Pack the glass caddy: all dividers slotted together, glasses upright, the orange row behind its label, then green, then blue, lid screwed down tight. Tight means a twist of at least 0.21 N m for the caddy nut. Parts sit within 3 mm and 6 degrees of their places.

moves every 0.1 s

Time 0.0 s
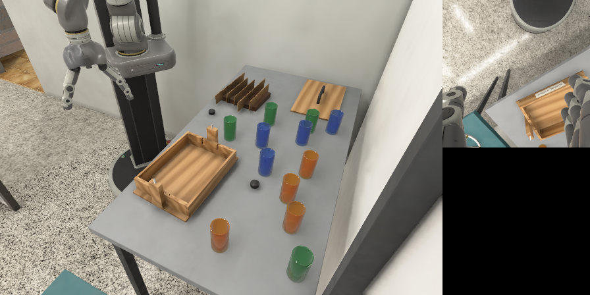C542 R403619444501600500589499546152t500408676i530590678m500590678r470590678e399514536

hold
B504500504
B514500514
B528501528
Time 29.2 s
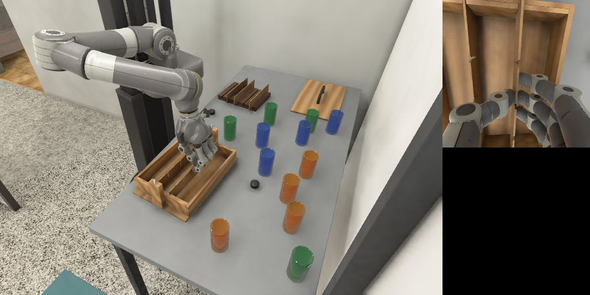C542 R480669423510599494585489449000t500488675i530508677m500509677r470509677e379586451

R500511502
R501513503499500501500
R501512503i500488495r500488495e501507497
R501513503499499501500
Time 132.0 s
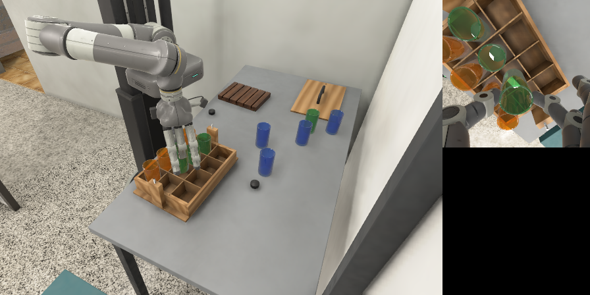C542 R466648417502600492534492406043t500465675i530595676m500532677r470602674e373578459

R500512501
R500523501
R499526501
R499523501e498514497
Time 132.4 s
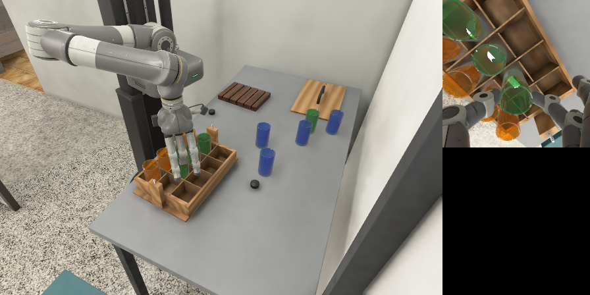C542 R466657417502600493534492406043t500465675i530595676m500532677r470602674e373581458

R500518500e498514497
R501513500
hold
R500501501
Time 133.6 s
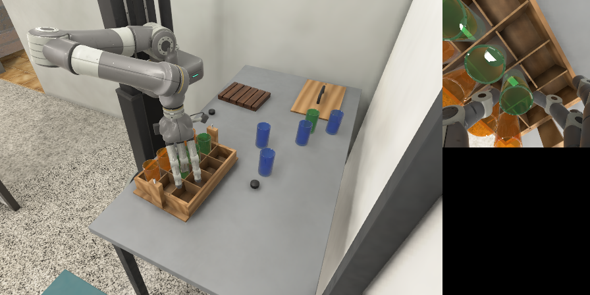C542 R466663417502600492534492406049t500463675i530595676m500535678r470601674e373585456

Rt500490500i500514493m500509500r500510494
Rt500492500i500517491r500515490
Ri500517490r500515489
Ri500516489r500508494
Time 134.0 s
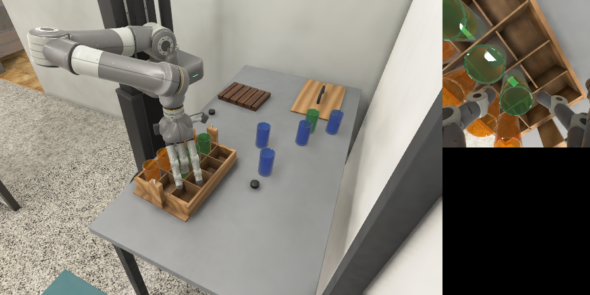C542 R467663417502600492534492406065t500455675i530613666m500543678r470613666e373585456

R502492501i500513490r500505496
R506479503r500505496
R515469509i500503497r500505496e510485496
R527466517i500504496r500505496e518485490
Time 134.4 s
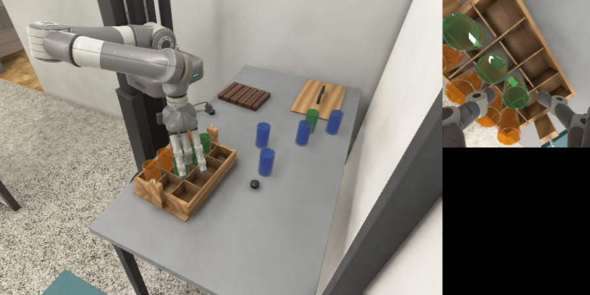C542 R471653420503600492534492406066t500454675i530621661m500543678r470617664e375581456

R537469522r500505496e526484485
R541473524r500505496e531485483
R543477524i500503497r500505495e535488481
R545480524r500504496e539490480
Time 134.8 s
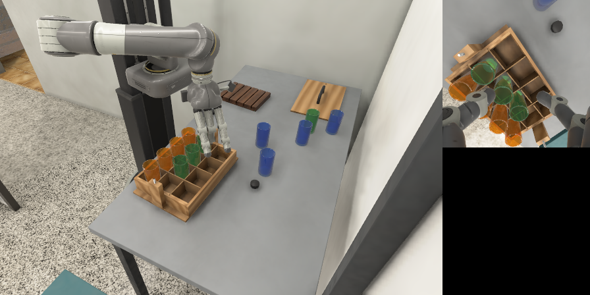C542 R487642429502600492534492406066t500454675i530621661m500543678r470621660e388575449

R548485526r500505496e543491480
R549491528i500503497e546494481
R548495527r500504496e547497483
R547498525i500503497r500501499e548499485
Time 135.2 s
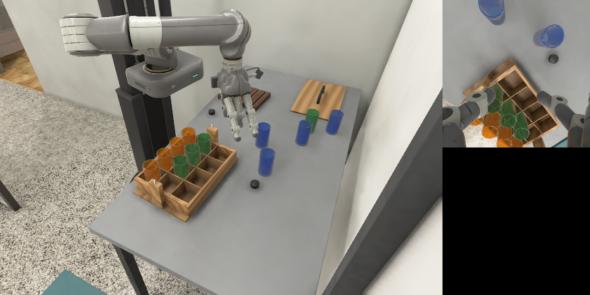C542 R511637442502600492534492406066t500454675i530619662m500543678r470625657e408571440

R547501526i500503497e549501487
R548504527i500503497e551503489
R548506528i500503497e552503493
R547506529e552504496
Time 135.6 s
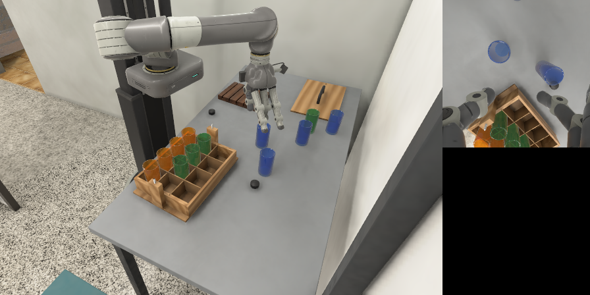C542 R532639454502600492534492406066t500454675i530616665m500543678r470625657e432571436

R547506529i500505496e552506499
R547507528i500506495e552506502
R547506528i500505496e551505506
R547503528i500505496e551504510
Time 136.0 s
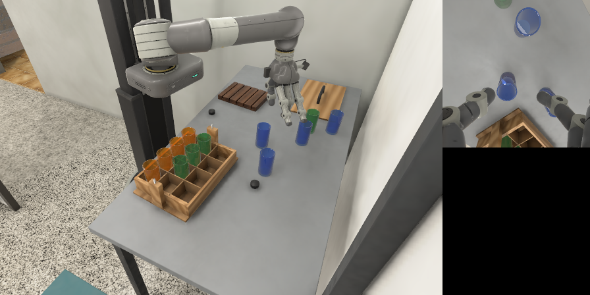C542 R553642467501600492534492406066t500454675i530619662m500543678r470625657e456573437

R547503527i500505496e550505513
R548505526i500505496e550506516
R549509526e549507519
R548511526e547510521
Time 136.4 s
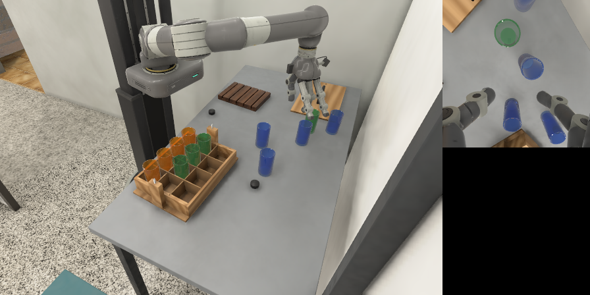C542 R574645479501600492534492406066t500454675i530623658m500543678r470625657e479575445

R546515525i500502498e544513522
R544519524e541516523
R537520519e534517520
R524517514
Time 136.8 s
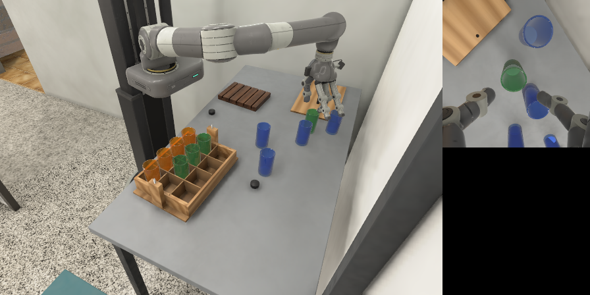C542 R592653489501600492534492406066t500454675i530623659m500543678r470625657e498581456

R512511507
hold
R501501499
hold
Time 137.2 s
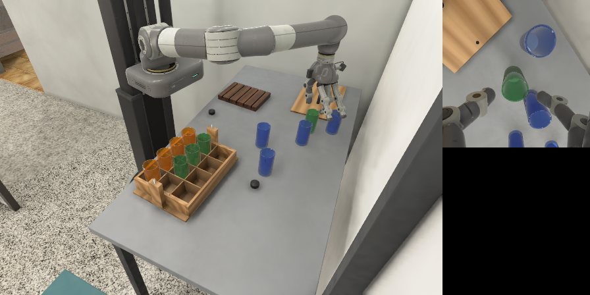C542 R594655490502600492534492406066t500454675i530623659m500543678r470625657e501583458

hold
R498509499
R497519499
R498522499
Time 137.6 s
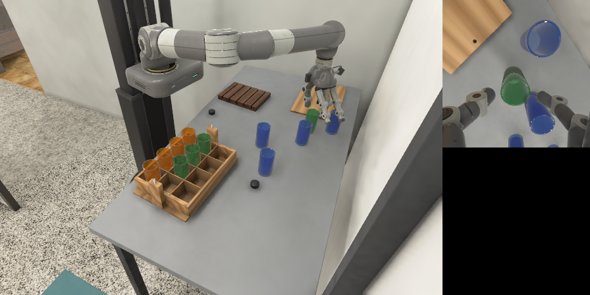C542 R593659490502600492534492406066t500454675i530623659m500543678r470625657e501585457

R499518500t500504501i500502498m500496501
R499510500t500512501m500489501
R499504500t500512500m500488500
R500502499t500501500i500502498m500498500
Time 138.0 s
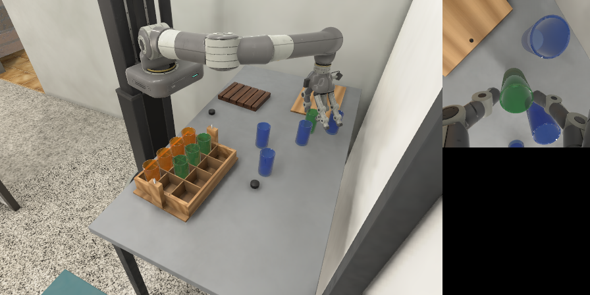C542 R593664490502600492534492406048t500463676i530622659m500535678r470625657e501588456

R500502499t500507498i500501499m500489497r500497502
Rt500516496i500498502m500476493r500494505
Rt500525492i500495504m500464486r500493506
Rt500525492i500492506m500464486r500492506
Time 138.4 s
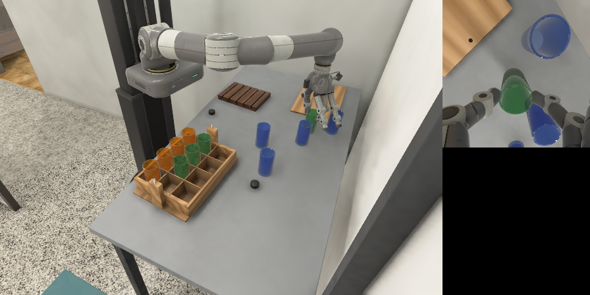C542 R593665490502600492534492406044t500465675i530617664m500532677r470619662e501588456

Rt500526492i500492506m500463486r500492506
R500497500t500525492i500495503m500464486r500492506
R500486500500498500500i500499501r500492505e498495500
R500471500500496500500i500501499r500492505e498487502
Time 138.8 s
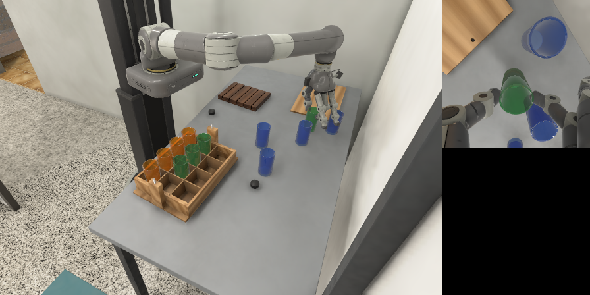C542 R593661490503600493536492407044t500465675i530606672m500532677r470608669e500587456

R500458499500493500500t500524493m500465487r500492505e497478504
R499451498500491500500i500502499r500492505
R491454494500489500500r500493504
R481462487500488500500
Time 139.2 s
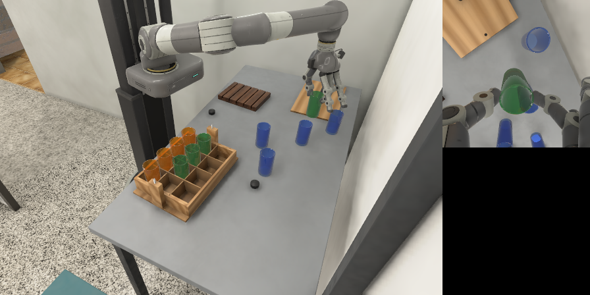C542 R592643488504600493547492412044t500465675i530607671m500532677r470600674e497576457

R469475479500489501500e467485482
R460486473500489501500
R455493471500489501500
R454494471500490500500e452493477
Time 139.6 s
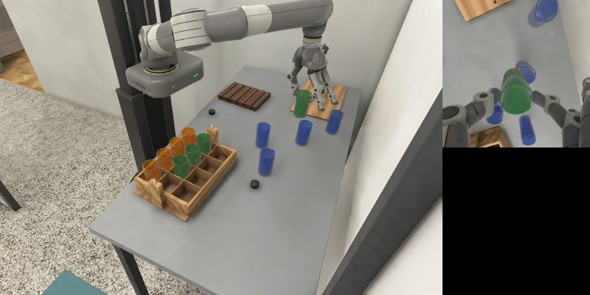C542 R573635476505600493563491423043t500465675i530608670m500532677r470598675e479570448

R455493472501490501500e452496480
R457493472501490501500e453495485
R455495471500490501500t500523493m500466488r500498500e450495488
R453496471500489501500e448496490
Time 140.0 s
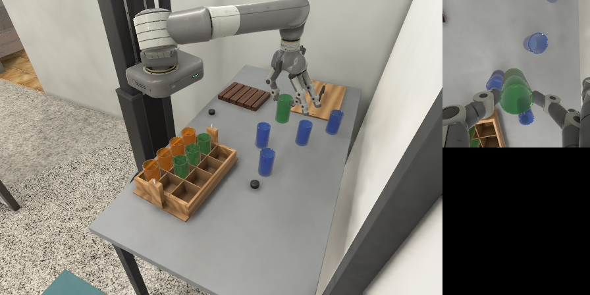C542 R553633464507600494575491434044t500465675i530608670m500532677r470597676e457568440

R453495472500489501500r500498501e449495494
R455494473500490501500e450496497
R457494474500490501500e453497500
R457495473500490501500e454497503
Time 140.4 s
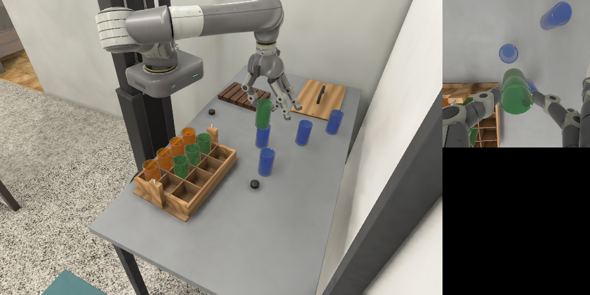C542 R536631453507600495584491446043t500465675i530608670m500532677r470596676e434567438

R456495472500490501500r500499500e454497506
R456495472500490501500t500522493e454498509
R457496471500490501500e457498511
R458498469500490501500m500467488e460499512
